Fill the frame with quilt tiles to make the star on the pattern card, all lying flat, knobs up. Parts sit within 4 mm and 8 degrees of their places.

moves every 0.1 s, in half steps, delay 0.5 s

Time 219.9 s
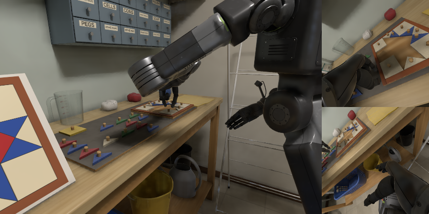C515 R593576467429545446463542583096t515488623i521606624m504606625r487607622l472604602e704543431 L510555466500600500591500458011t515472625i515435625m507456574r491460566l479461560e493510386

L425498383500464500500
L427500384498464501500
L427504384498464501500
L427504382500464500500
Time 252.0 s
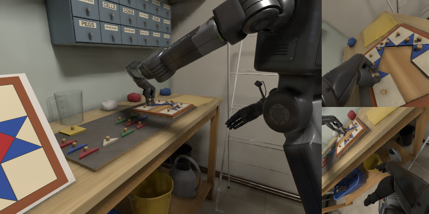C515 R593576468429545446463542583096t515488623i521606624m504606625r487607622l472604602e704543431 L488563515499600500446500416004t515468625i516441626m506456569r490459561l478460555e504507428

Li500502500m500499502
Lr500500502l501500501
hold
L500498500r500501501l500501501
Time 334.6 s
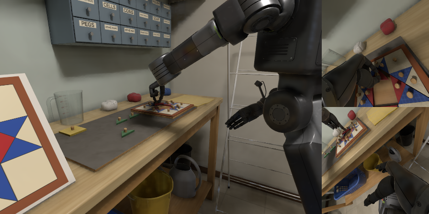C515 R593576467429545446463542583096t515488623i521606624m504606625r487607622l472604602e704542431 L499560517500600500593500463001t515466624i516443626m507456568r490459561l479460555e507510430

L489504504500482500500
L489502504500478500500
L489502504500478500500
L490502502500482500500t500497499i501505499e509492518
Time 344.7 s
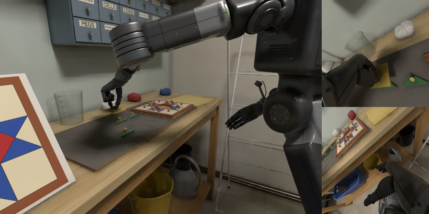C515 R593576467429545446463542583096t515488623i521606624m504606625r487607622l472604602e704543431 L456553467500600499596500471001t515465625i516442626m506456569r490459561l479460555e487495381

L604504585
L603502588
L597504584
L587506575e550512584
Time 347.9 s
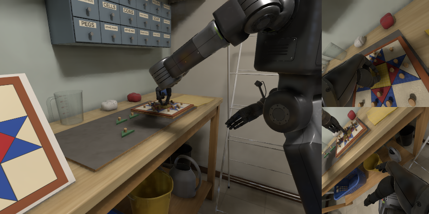C515 R593576468429545446463542583096t515488623i521606624m504606625r487607622l472604602e704543431 L508563511500600499595499468001t516465624i516442626m506456568r490459561l479460555e508514427

hold
L502502499t500496499i500504499
L502504499t500499500i500501500
Lt500501500i500499500
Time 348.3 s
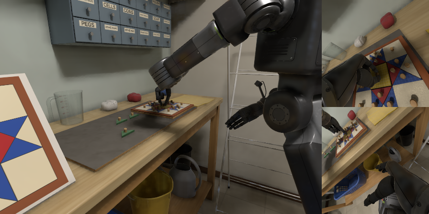C515 R593576468429545446463542583096t515488623i521606624m504606625r487607622l472604602e704543431 L507563511500600499595499468001t516465624i516442626m506456568r490459561l479460555e508514426

Lt500501500i500499500
Lt500502500i500498500
Lt500502500i500497500
Lt500505500i499493500m500500501r500500501l500500501
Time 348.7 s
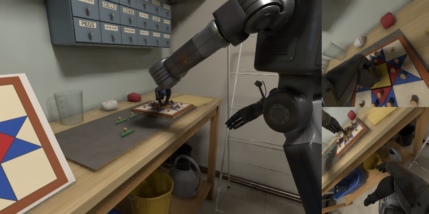C515 R593576468429545446463542583096t515488623i521606624m504606625r487607622l472604602e704543431 L507563511500600499595499468001t515465624i516442626m506456568r490459561l479460555e508514426

Lt500504500i499492500m500500502r500500502l500500502
Li499493500m500500502
Li499495500m500500502r500500502l500500502
Lm500500502r500500502
Lm500500502r500500502
L502502499i499500500m500500502l500501501
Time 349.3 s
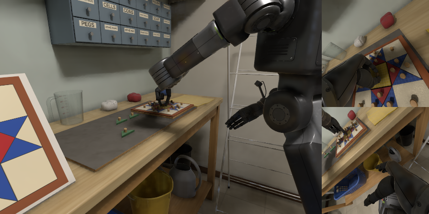C515 R593576468429544446463542583096t515488623i521606624m504606625r487607622l472604602e704543431 L507563511500600499595499468008t515470625i516438625m506456569r490459562l478460556e508514426

L502500499t500499500i500499500m500500502r500501501l501501501
Lt500496499i500504499m500501500r500500499l501501500
L500498500i501504499m500500498r500500497l501500498
L500496500t500497499m500500497
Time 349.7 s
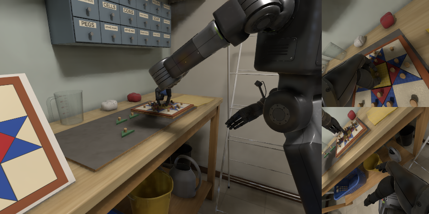C515 R593576468429544446463542583096t515488623i521606624m504606625r487607622l472604602e704543431 L507563511500600499595499468012t515471625i515432625m506456572r490459565l478460559e508514426

Lt500502500i500498500m500500502r500500502l500500501
Lt500499500i500501500m500500502r500500502l500500501
Lm500500499r500500499l500500499
hold
Lm500500497r500500497l500500498
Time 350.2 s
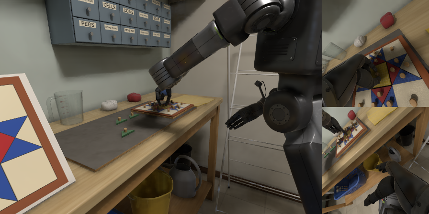C515 R593576468429545446463542583096t515488623i521606624m504606625r487607622l472604602e704543431 L507563510500600499595499468007t515468624i516435624m506456571r490459563l479461557e508514426

L500496500t500504501i500499501m500500502r500500502l500500502
L500490500i499499501r500500502l500500502
L499468498500502500500
L500440494t500502500m500500502r500500502l500500501e480476499
L499416475500508500500e465468481
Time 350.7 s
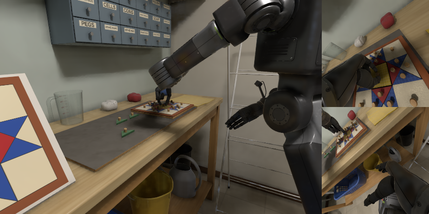C515 R593576468429545446463542583096t515488623i521606624m504606625r487607622l472604602e704543431 L507563510500600499595499468005t515467624i516436624m507457571r490460563l479461557e508514426

L501406444500518500500e449464455
L501406415500528500500
L497414394500534500500
L499430387498536501500
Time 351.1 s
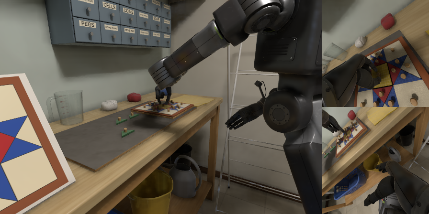C515 R593576468429544446463542583096t515488623i521606624m504606625r487607622l472604602e704543431 L507558510500600499595499468010t515471625i515435626m507457573r490460565l478461559e506512426

L503450386497538499500
L506472402497534499500
L505490426497524499500
L504500454497516499500
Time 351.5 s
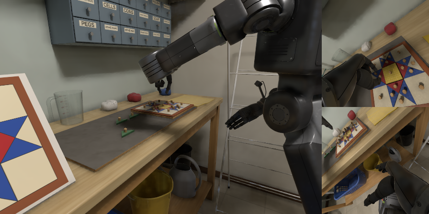C515 R593576468429544446463542583096t515488623i521606624m504606625r487607622l472604602e704543431 L507539498500600500589500455011t515472624i515435625m507457574r490460566l478461559e495505413

L502504478499508498500
hold
L500502500
hold
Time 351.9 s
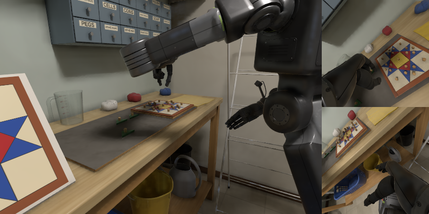C515 R593576467429544446463542583096t515488623i521606624m504606625r487607622l472604602e704543431 L508530477499600500576501435011t515472624i515435625m507457574r490460566l478461559e487497391

hold
hold
hold
hold
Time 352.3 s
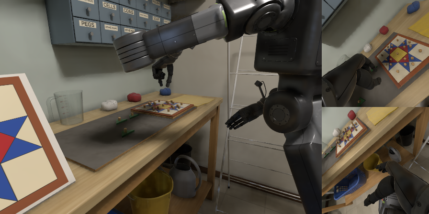C515 R593576468429545446463542583096t515488623i521606624m504606625r487607622l472604602e704543431 L508530472500600500573500431011t515472624i515435625m507457574r490460566l478461559e487495387

hold
hold
hold
hold
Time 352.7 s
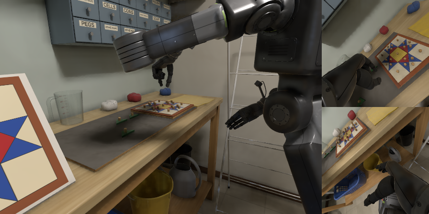C515 R593576467429545446463542583096t515488623i521606624m504606625r487607622l472604602e704543431 L508530472500600499573500431011t515472624i515435625m507457574r490460566l478461559e487495387

hold
hold
hold
hold
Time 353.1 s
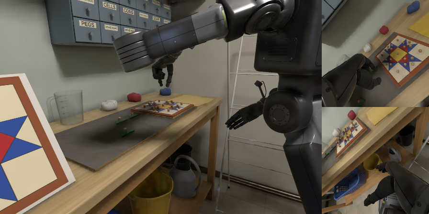C515 R593576467429545446463542583096t515488623i521606624m504606625r487607622l472604602e704543431 L508530472500600499573500431011t515472624i515435625m507457574r490460566l478461559e487495387

done
